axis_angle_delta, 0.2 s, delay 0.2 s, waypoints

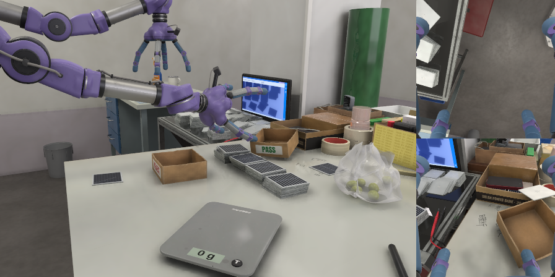R 962 -80 133, 89 36 -27, 9 -73 -67, 195, tips 0 -110 179, 110 0 178, -2 110 178, -110 0 179. L 778 305 259, 0 0 -100, -35 -94 0, 195, tips 0 110 179, 110 0 179, 0 -110 179, -110 0 179. Camera 464 -1159 361, 32 91 -26, 94 -33 0

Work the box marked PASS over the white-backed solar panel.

right position: -1.2 -0.5 -0.2; rotation: 0.90 -0.43 -0.12 0.9; thumb: 0.0 -0.1 0.0; index: 0.0 0.0 0.0; middle: -0.2 0.4 -0.1; ring: 0.0 0.0 0.0
left position: 0.0 -0.1 0.1
